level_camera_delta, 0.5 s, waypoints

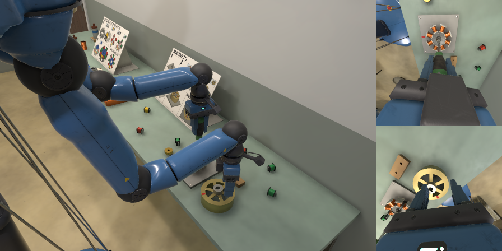R 139 724 651, 0 100 -1, -2 -1 -100, 55. L 45 626 838, 0 100 0, 91 0 41, 30. Base. Camera 836, 0 59 81, 100 -1 0

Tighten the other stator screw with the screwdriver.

L499509500500475500471 B500500500
